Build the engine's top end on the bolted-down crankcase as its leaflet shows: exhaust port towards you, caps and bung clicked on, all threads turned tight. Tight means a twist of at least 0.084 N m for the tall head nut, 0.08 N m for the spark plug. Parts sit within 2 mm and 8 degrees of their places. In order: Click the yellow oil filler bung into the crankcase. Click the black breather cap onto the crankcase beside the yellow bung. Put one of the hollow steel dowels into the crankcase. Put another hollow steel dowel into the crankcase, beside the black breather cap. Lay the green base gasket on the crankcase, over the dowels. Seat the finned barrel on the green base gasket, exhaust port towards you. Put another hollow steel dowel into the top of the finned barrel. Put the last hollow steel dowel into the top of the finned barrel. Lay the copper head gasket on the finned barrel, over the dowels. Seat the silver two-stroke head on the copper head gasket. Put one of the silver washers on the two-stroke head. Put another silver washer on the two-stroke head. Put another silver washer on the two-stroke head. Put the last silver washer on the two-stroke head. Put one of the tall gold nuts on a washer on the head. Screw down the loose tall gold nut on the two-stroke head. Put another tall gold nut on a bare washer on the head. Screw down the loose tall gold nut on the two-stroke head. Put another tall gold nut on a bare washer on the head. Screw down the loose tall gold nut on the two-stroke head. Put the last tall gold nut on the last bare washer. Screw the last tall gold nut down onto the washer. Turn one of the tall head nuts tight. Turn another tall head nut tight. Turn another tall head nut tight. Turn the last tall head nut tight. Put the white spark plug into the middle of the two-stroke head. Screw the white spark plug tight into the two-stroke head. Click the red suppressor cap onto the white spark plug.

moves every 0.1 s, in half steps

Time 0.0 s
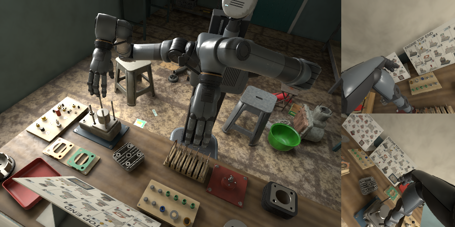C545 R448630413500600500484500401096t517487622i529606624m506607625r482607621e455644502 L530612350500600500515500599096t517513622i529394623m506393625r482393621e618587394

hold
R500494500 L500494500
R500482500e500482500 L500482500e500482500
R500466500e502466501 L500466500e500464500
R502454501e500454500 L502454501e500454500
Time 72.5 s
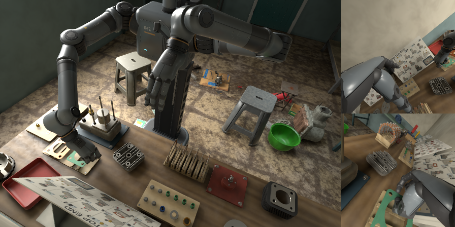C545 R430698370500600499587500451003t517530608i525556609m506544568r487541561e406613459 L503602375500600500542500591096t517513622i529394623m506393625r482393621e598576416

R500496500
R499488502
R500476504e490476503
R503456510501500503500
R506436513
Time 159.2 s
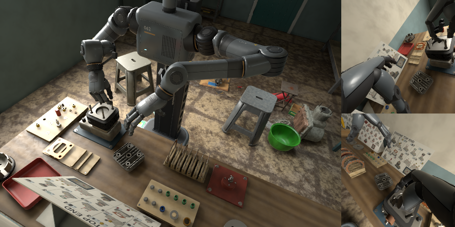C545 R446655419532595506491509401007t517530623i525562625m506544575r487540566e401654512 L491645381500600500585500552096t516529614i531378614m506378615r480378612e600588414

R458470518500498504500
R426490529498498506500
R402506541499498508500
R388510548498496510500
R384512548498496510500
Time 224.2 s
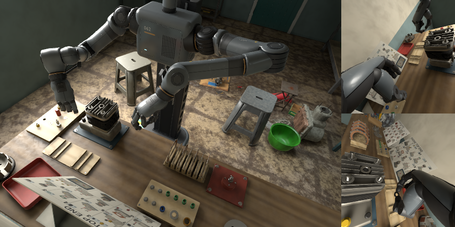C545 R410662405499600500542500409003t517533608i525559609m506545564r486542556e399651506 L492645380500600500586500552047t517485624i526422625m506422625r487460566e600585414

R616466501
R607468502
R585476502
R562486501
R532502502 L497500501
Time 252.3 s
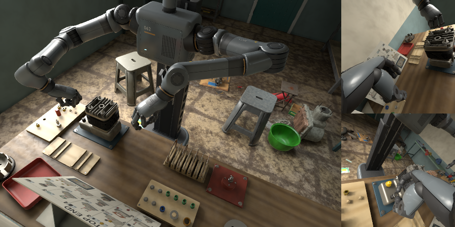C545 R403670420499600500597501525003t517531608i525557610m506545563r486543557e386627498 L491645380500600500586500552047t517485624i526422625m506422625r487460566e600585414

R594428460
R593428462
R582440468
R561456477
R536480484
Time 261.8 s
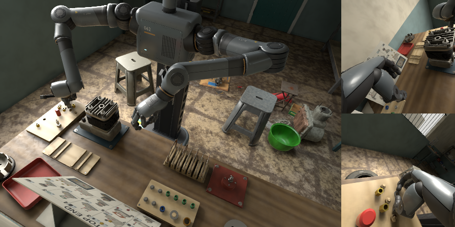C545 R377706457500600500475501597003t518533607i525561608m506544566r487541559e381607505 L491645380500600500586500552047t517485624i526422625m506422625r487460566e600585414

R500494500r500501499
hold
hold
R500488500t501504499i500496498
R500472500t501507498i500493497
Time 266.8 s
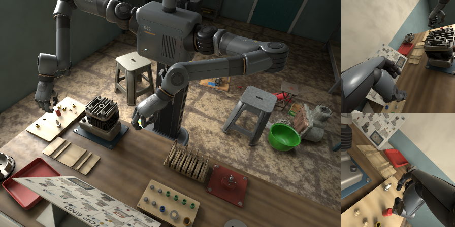C545 R371685427502600501479501402009t517528608i525564609m506544575r487540567e382591527 L491645380500600500586500552047t517485624i526422625m506422625r487460566e600585414

R476510490497566501500
R473510491499570502500
R471512491500574500500
R471514491500576500500
R473514491502576501500
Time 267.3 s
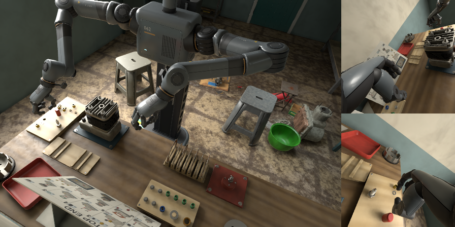C545 R365688425502600500428501431009t517528608i525564609m506544575r487540567e380600523 L492645380500600500586500552047t517485624i526422625m506422625r487460566e600585414

R473514491502576501500
R476514490502574501500
R478514491504570501500e503532439
R480518492504560501500
R485524494502546501500
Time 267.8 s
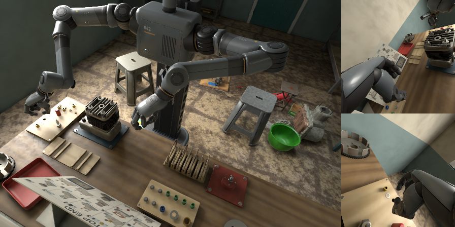C545 R357692423501600500400501497009t517528608i525564609m506544575r487540567e381610508 L491645380500600500586500552047t517485624i526422625m506422625r487460566e600585414

R493530497502528501500
R498530499
R500522500500502500500
hold
hold
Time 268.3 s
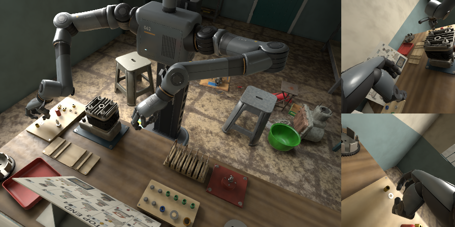C545 R356699423501600500401501510009t517528608i525564609m506544575r487540567e382615504 L491645380500600500586500552047t517485624i526422625m506422625r487460566e600585414

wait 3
R501500498
hold
hold
R499510497
R496520494501498503500
R495528496
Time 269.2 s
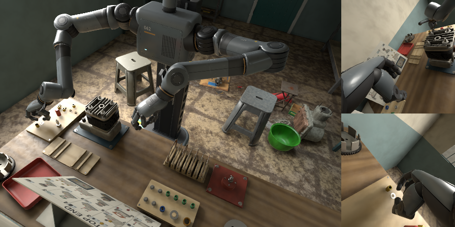C545 R355701422500600500400500510009t517528608i525564609m506544575r487540567e382616503 L492645380500600500586500552047t517485624i526422625m506422625r487460566e600585414

R497528497
R498526499
R500520500
R502512501
hold
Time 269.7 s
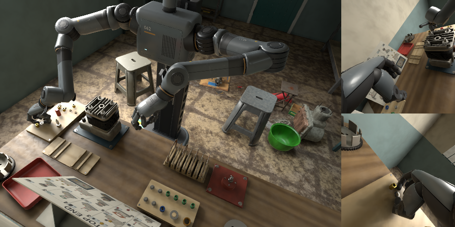C545 R355706421500600500400500509008t517529607i526564609m506544575r487540567e383619501 L492645380500600500586500552047t517485624i526422625m506422625r487460566e600585414

R500506500
hold
Rt500502500i500498500
Rt500505500i499495500
hold
Ri499496501
Rt500497500i500500501
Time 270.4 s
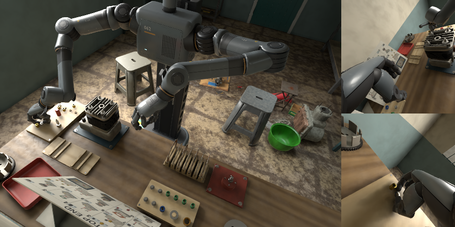C545 R355706421499600500400499509003t517532607i525560609m506544575r487540567e383619501 L492645380500600500586500552047t517485624i526422625m506422625r487460566e600585414

Rt501500499i500498499m500500499r500500499
Rt501501499i500497498m500500497r500500497
Rt501503499
Ri500497499m500500497r500500497
Rm500500497r500500497
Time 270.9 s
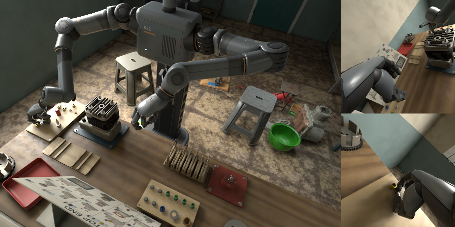C545 R355706421499600500400499509004t517531607i525560608m506544572r487540564e383619501 L492645380500600500586500552047t517485624i526422625m506422625r487460566e600585414

Rm500500497r500500497
R502502501m500500497r500500497
R502496501
R500490500m500500497r500501498
R500490500
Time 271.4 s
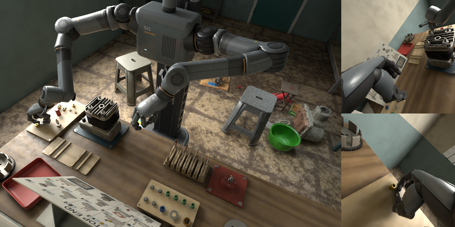C545 R355706421500600501400500509004t517531607i525559608m506544568r487540560e383619501 L491645380500600500586500552047t517485624i526422625m506422625r487460566e600585414

hold
R500498500i500496499m500501498r500501499
hold
hold
hold
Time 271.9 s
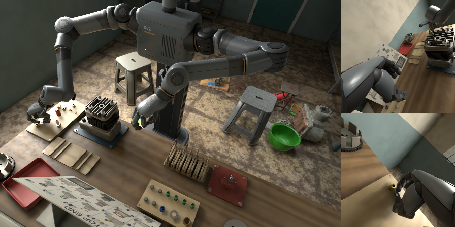C545 R355705421500600501400500509004t517531607i525559609m506545565r487542558e383619501 L491645380500600500586500552047t517485624i526422625m506422625r487460566e600585414

R500486500t500507498i499494497
R502472501t501509497i499492496
R504460501t501510496i499491495r500501499e493474506
R510450502t502510496m500500499
R525436501r500501498
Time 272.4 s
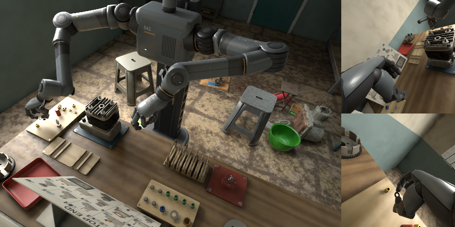C545 R356697421500600500400500509004t516531607i525559609m506545565r486543558e382614503 L491645380500600500586500552047t517485624i526422625m506422625r487460566e600585414

R543424504
R560416507502500501500
R574418508
R585432508e497470501
R594446507
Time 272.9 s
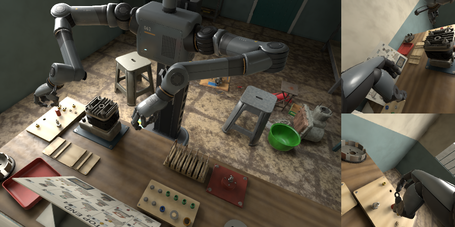C545 R376675423499600500400499509004t516531608i525559609m506545564r486543556e380605506 L492645380500600500586500552047t517485624i526422625m506422625r487460566e600585414

R602454508
R608458511
R610460509
R613460508e510504452
R612462510e512476442 Le500498500
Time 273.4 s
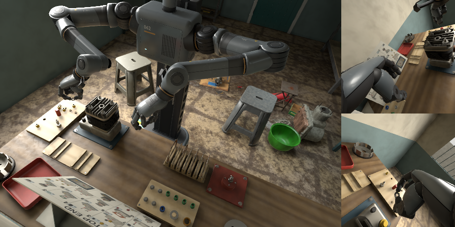C545 R406663425500600500400500509004t516531608i525559609m506545564r486543556e382605499 L491644380500600500586500551047t517485624i526422625m506422625r487460566e600584414

R610462509e517448431 Le500506500
R606464510502500501500e525440426
R598464507e531438428
R579474508e529448443
R555486507e525464458
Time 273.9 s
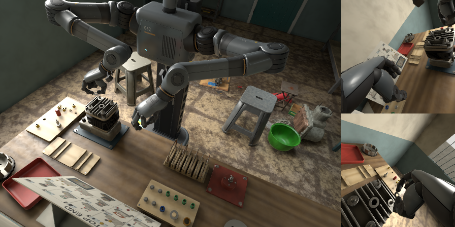C545 R429655426499600500400499509004t516531608i525559609m506545564r486543556e388591481 L492645380500600500586500552047t517485624i526422625m506422625r487460566e600585414

R529502503e517478474
R510514502e509488488
R502512501
R500504500
hold
hold
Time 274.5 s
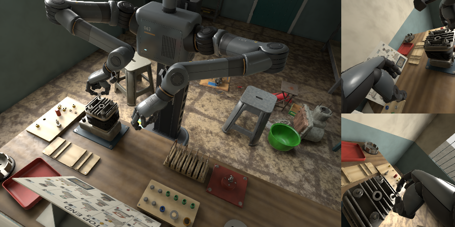C545 R433657427500600501400500509004t516531608i525559609m506545564r486543556e390588478 L491645380500600500586500552047t517485624i526422625m506422625r487460566e600585414

R501502498
R500504494e507488492
R500504496e507482494
R497504501e504484500
R498506506e504484501
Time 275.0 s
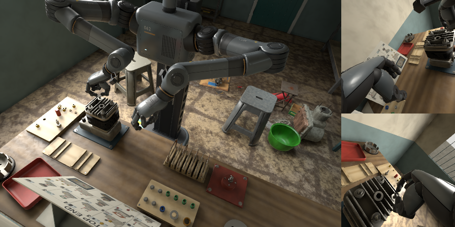C545 R433657426500600501400500510004t516531608i525559609m506545564r486543556e391585477 L492645380500600500586500552047t517485624i526422625m506422625r487460566e600585414

R496504505e504486501
R497502503e504488500
R497504501e504486500
Re505486498
R500502500
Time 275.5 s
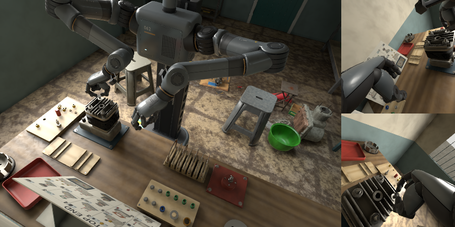C545 R433659427500600501400500510004t516531608i525559609m506545564r486543556e392581477 L492645380500600500586500552047t517485624i526422625m506422625r487460566e600585414

R500502500e505486498
R500504500e508482497
hold
hold
R502506501
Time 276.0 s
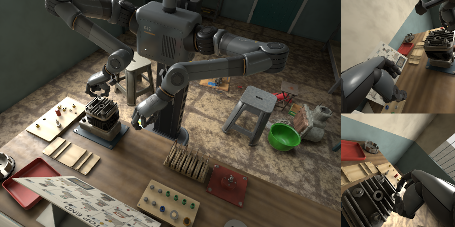C545 R433659427500600501400500509004t516531608i525559609m506545564r486543556e393579476 L492645380500600500586500552047t517485624i526422625m506422625r487460566e600585414

R500510500
R500510500t503510496i499490495
R500508500
R500506500
hold
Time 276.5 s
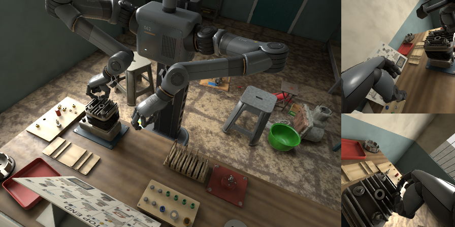C545 R433662427500600501400500509004t517531608i525559609m506545564r486543556e393580476 L491645380500600500586500552047t517485624i526422625m506422625r487460566e600585414

hold
hold
Rt502506498i500495498
Rt499500500i500499500
Rt500499500i500501500
Rt500498500i500502500
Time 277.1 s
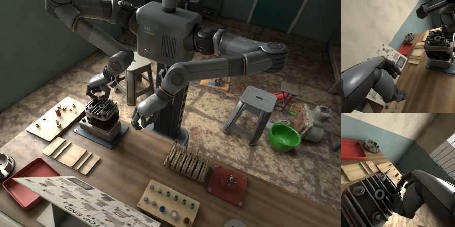C545 R433662427500600501400500509004t516531608i525559610m506545564r486543556e393580476 L491645380500600500586500552047t517485624i526422625m506422625r487460566e600585414

Rt500497500i500503500
Rt500497500i500505500m500499504r500498504
Rt500499500m500499507r500497506
Ri500503499m500499507r500498507
Rm500500506r500499506
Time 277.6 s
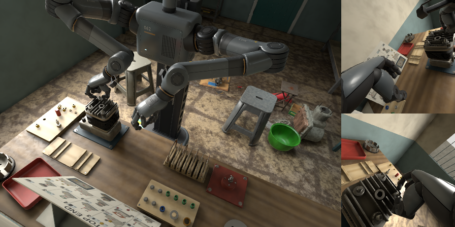C545 R433662427500600501400500509009t517528608i526564609m506543571r487540563e393580476 L492645380500600500586500552047t517485624i526422625m506422625r487460566e600585414

Rm500500504r500500504
Rm500500503r500500503
hold
hold
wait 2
R498500495 B498500500
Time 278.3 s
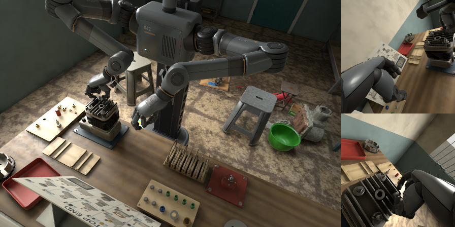C545 R433662426500600501400500509009t517528608i526564609m506543574r487540566e393580476 L491645380500600500586500552047t517485624i526422625m506422625r487460566e600585414

R496500490 B495500500
R494498487 B492500500
R493498484 B489500500
R490498481 B487500500
R490500477 B487500500
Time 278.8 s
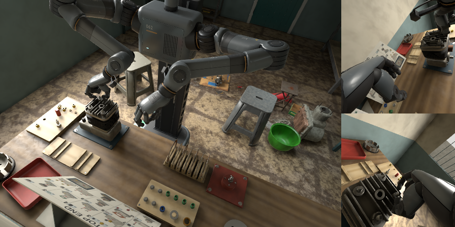C545 R433661427500600501400500510009t517528608i526564609m506543574r487540566e396581479 L494645385500600500586500552047t517485624i526422625m506422625r487460566e602585419

R489500474 B486500500
R488500471 B485500500
R489500474 B485500500
R490498477 B486500500
R489498478 B487500500
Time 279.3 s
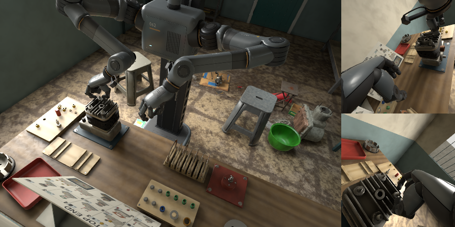C545 R433661427500600501400500509009t517528608i526564609m506543574r487540566e400581484 L497645392500600500586500552047t517485624i526422625m506422625r487460566e605585426

R491500479 B489500500
R494502483 B492500500
R494502487 B494500500
B496500500
R498500499
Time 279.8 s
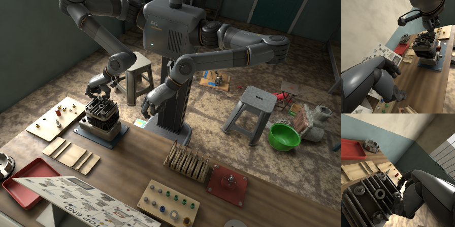C545 R433661427500600501400500509009t517528608i526564609m506543574r487540566e402582487 L499645396500600500586500552047t517485624i526422625m506422625r487460566e607585430

hold
hold
hold
Rt500499501i500502503m500500502
Rt500491509i501512512m500503516
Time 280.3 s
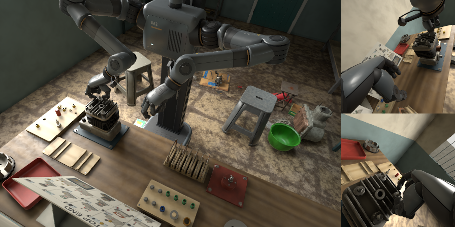C545 R433662427500600500400500509009t517528608i526565609m506543575r487540566e402582487 L499645395500600500586500552047t517485624i526422625m506422625r487460566e607585430

Rt500479515i502528516m500518537
Rt500467513i503534513m500549546
Rt501468506i503534506m500558533
Rt501468501m500542513
Rt501466497i501507498m500523501
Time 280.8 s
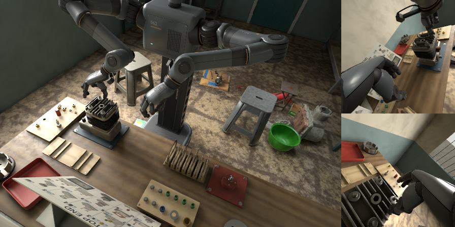C545 R430659427500600499401500510071t516514625i529603624m506600625r487540566e401581489 L498645396500600500586500551047t517485624i526422625m506422625r487460566e607585429

Rt502463493
R520522497t503460490 L509502495
R523522496t504456488 L509500495
Rt504453485
R523518496t502477497i499492502m500496500
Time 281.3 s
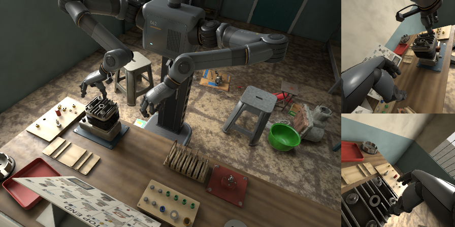C545 R429659427501600499401501511079t515510626i529606624m506607625r487540566e401581489 L498644396500600500586500551047t517485624i526422625m506422625r487460566e607585430

R526504495t502483497i499486501m500490499
R520484493501492503500t501483497i499485501m500489500
R497458490501482503500i499490500m500488500
R458442492501472503500i499490500m500487501 L500500500
R422432495500462500500i499489500m500488500 L491498505
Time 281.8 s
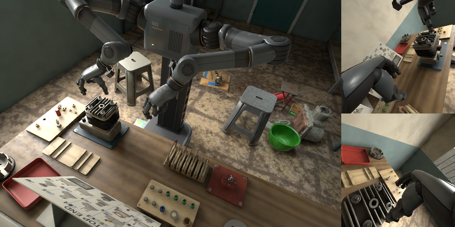C545 R426648424500600501400500493076t516494624i527585625m506589625r487540566e399577494 L500645395500600500585500552047t517485624i526422625m506422625r487460566e608585430

R402442493500456500500i499490500m500488500 L489498506
R395462488500454500500i499489499m500488499e469490593 L493500501
R393482481498454499500i499488500m500488500e476500587
R389494477498452499500i499489500m500488500e482508577
R380500476498450499500i500495500m500493500 L504500500
